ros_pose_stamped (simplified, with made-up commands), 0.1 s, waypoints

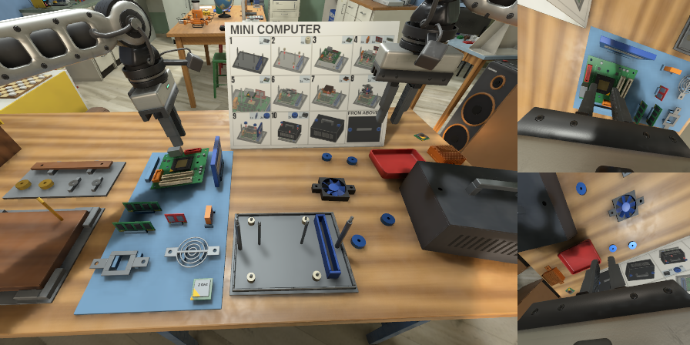R 480 -300 147, 0 0 -100, 27 96 0, 17. L 533 128 92, -1 -14 -99, -100 0 1, 26. Base. Head -6 45. Camera 121 -8 371, 71 -7 -70, -10 -100 0
right_pose: {position: {x: 0.4801, y: -0.2998, z: 0.1474}, orientation: {x: 0.136, y: 0.991, z: 0.001, w: 0.000}}
right_gripper: {position: 0.0168}
left_pose: {position: {x: 0.5334, y: 0.1285, z: 0.0920}, orientation: {x: 0.707, y: -0.704, z: 0.047, w: 0.054}}
left_gripper: {position: 0.0261}
base: {forward: 0.0000, left: 0.0000, turn_left: 0.000}
head: {pan: -0.098, tilt: 0.778}

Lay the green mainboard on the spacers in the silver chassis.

right_pose: {position: {x: 0.4798, y: -0.3001, z: 0.1475}, orientation: {x: 0.134, y: 0.991, z: 0.000, w: -0.001}}
left_pose: {position: {x: 0.5694, y: 0.1587, z: 0.0695}, orientation: {x: 0.684, y: -0.725, z: 0.053, w: 0.056}}
head: {pan: -0.102, tilt: 0.778}
